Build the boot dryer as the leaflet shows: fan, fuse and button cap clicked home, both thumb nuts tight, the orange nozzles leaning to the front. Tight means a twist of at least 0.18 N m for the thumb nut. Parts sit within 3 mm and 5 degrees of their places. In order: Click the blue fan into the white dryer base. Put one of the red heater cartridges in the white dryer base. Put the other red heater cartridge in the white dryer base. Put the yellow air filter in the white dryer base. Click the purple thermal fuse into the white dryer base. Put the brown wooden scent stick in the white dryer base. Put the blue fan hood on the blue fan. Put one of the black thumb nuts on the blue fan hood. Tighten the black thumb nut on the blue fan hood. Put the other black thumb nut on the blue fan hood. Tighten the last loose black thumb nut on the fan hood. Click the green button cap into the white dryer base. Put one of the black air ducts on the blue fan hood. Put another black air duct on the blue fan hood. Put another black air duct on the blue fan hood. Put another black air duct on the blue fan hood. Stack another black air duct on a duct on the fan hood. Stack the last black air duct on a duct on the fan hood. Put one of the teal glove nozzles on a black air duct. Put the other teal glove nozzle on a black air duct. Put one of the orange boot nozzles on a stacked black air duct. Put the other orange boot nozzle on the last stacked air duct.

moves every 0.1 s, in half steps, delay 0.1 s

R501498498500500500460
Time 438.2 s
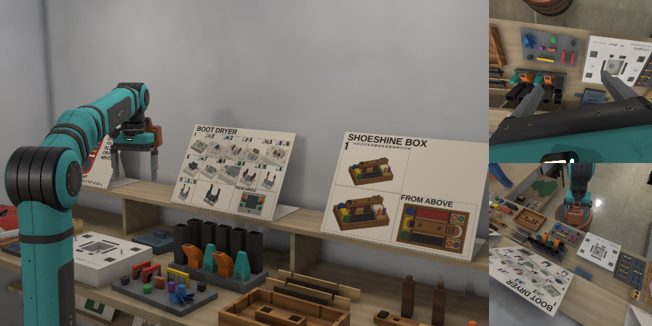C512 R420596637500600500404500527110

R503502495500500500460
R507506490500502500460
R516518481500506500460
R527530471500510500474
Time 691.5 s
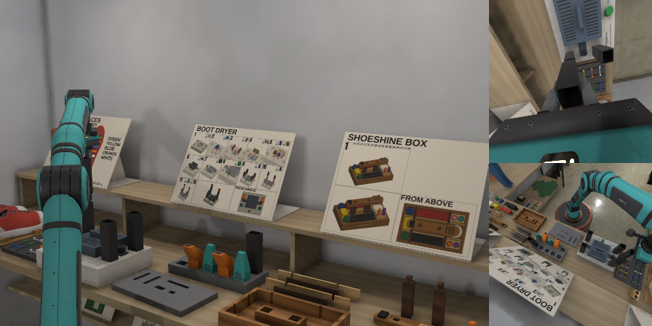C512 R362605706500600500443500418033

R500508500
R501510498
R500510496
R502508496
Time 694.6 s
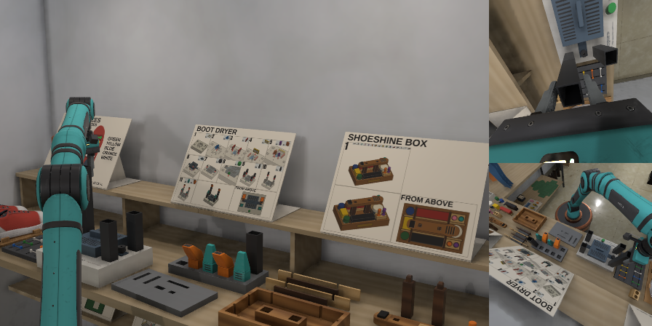C512 R362609706499600499443499418048

R524428487
R550430477
R584448462
R606470452
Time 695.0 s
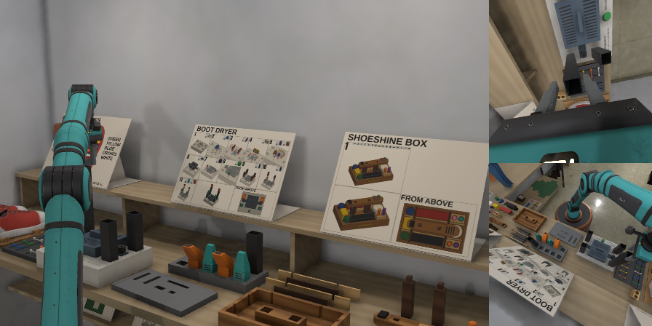C512 R369598703499600499443499418048

R617490446
R620496445
R620498445
R618498445
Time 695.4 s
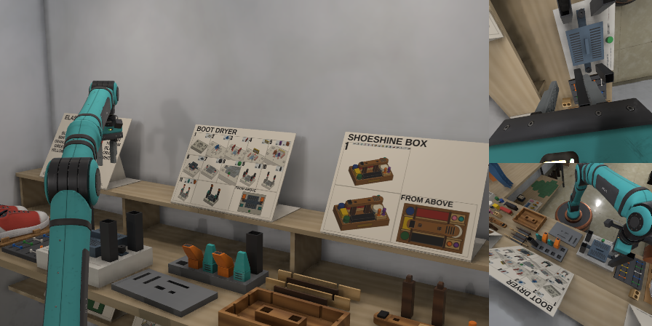C512 R392597693499600499443499418048

R620498445
R620496445
R620496445
R619498443501502498500
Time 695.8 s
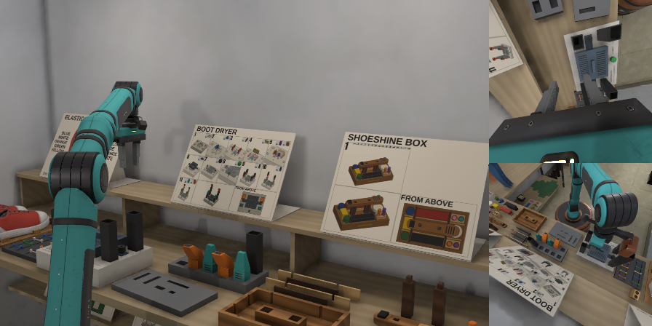C512 R411597685499600499443499418048

R620498445
R622498446
R619498447
R617498446
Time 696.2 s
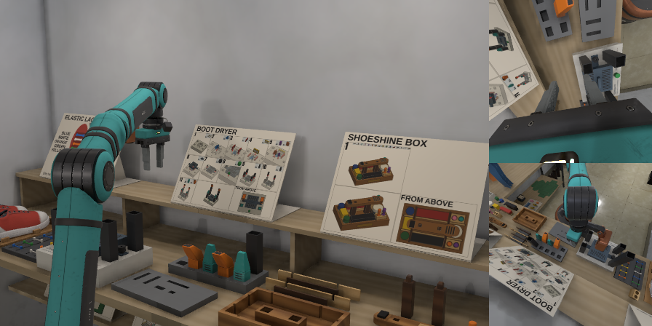C512 R435598675499600500442499418048

R618496445
R620498445
R619498447
R617496446
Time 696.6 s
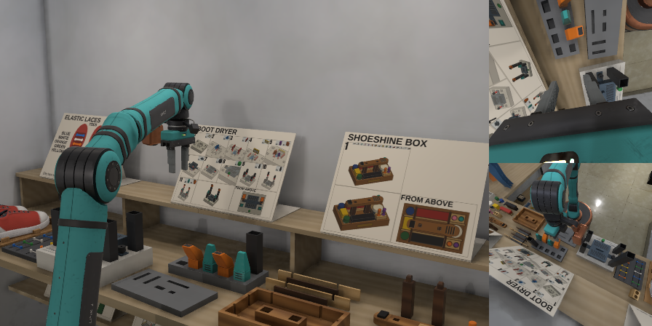C512 R456598665499600500442499418048

R617496446
R620498445
R619504447
R617510446
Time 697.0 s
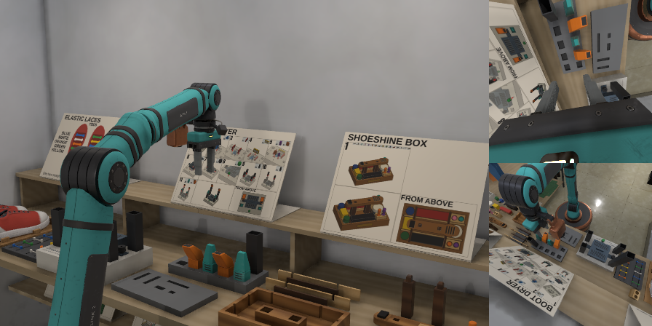C512 R474598657499600500442499418048

R613522446
R606532448
R591542456
R573548466
